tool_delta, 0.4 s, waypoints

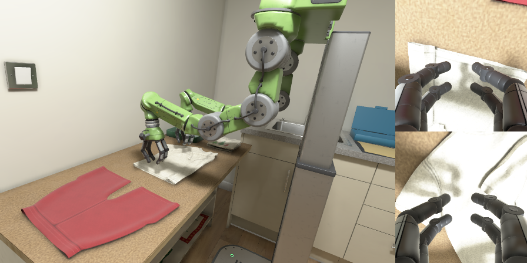R -39 394 1129, 1 100 -1, 64 -1 -76, 30, tips 18 -23 147, 18 23 147, -18 23 146, -18 -23 146. L -150 395 857, 14 99 -7, -91 16 39, 30, tips 18 23 147, 18 -23 147, -18 -23 147, -18 23 147. Base. Camera 466, 3 28 96, 100 -10 0

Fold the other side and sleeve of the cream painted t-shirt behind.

R473416499501500444500t500500500i500501500m500500500r500500501 L482576488489499500501t500500500i500500500m500500500r500500500 B500500500
